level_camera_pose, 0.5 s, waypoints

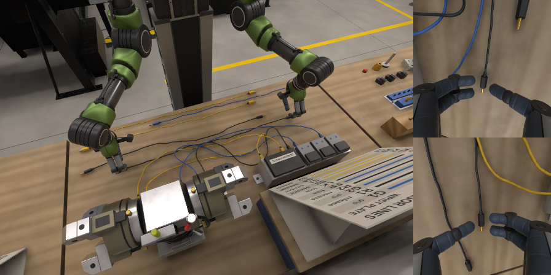R -324 657 314, 9 98 -19, 38 -22 -90, 22, tips 0 -20 130, 12 19 130, -12 19 131. L 357 656 557, 7 98 -20, -30 22 93, 22, tips 0 20 129, 12 -19 131, -12 -19 131. Base. Camera 691, -1 84 55, 100 1 0
R419664328509598481538478410022t500500500i500500500m500500500 L589664389507598480470522593022t500500500i500500500m500500500 B500500500

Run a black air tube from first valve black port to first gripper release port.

R418665329508598480535479409022 L589665390507598480468521592022t500500499
